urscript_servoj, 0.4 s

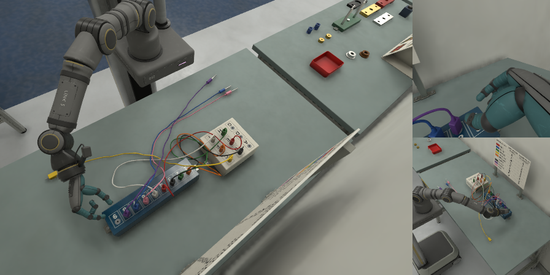R joints 55 65 4 50 -107 -39 146, 583 -428 116, 65 46 -60, 60 -80 4, 14, tips 13 21 104, 13 58 105, 6 37 62. Torso joints 579. Base. Camera 804 -329 747, -33 36 -87, 62 78 10
servoj([0.9538, 1.1411, 0.0757, 0.8786, -1.8629, -0.6760, 2.5432])
rq_move(211)
set_thumb([0.013, 0.021, 0.104])
set_index([0.013, 0.058, 0.105])
set_middle([0.006, 0.037, 0.062])
set_torso([0.579])
set_base([0.000, 0.000, 0.0000])

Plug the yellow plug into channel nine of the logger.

servoj([0.9234, 1.0889, -0.0702, 0.8462, -2.0367, -0.7921, 2.6076])
set_base([0.000, 0.000, 0.0001])
